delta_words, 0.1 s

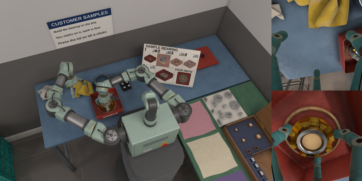R -212 1529 849, 0 100 0, -64 0 -77, 90, tips 0 -64 146, 37 25 146, -43 27 146. L -429 1410 914, 0 100 0, 81 -1 58, 134, tips 0 75 146, 65 -37 147, -65 -37 147. Base. Camera 1560, 0 84 54, 100 -1 0

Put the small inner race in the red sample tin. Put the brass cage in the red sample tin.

R down 3 tipaway 0 close 15t501523500i476484492m524482494 L right 0t500500500i500500500m500500500 B500500500
